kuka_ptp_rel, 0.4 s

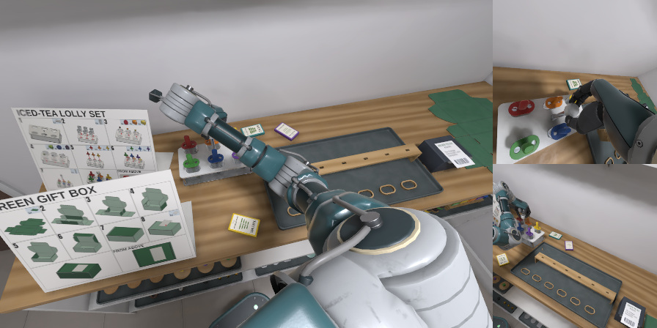R joints 38 23 -29 95 -1 -113 77, 589 -229 1069, 0 1 -100, 47 -88 0, 24, tips 16 26 124, 24 66 125, 6 65 126, -10 43 56, -22 41 51. Torso joints 877. Base. Head -34 54. Camera 115 -45 1588, 48 -33 -82, -57 -82 0

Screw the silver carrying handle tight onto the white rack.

PTP_REL {A1 0.50, A2 -0.90, A3 0.21, A4 -1.17, A5 -1.07, A6 -1.39, A7 1.58}
GRIP(24.8)
SET_thumb({thumb_x -1.4, thumb_y -13.0, thumb_z 3.0})
SET_index({index_x 1.2, index_y 7.0, index_z 0.9})
SET_middle({middle_x 0.2, middle_y 8.9, middle_z 2.9})
